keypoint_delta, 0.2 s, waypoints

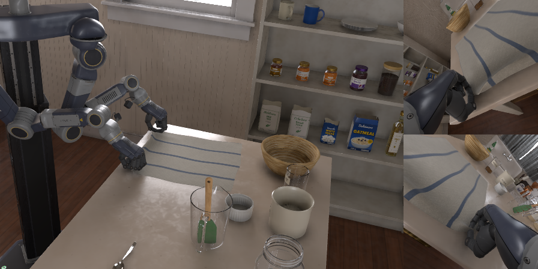R -176 908 1350, 4 100 -8, 98 -6 -19, 0, tips 18 37 106, 20 50 106, 6 44 69, -10 40 61, -21 39 55. L -118 908 1648, 6 100 6, -98 5 20, 0, tips 18 -39 106, 20 -49 106, 6 -44 72, -10 -41 64, -21 -40 57. Camera 904, 4 48 88, 100 -7 0

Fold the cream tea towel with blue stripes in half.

R501492499498500500498500500t504523485i505480484m500500497r500500498l500500499 L501491500499500500499500500t504477483i504518486m500500497r500500497l501500499
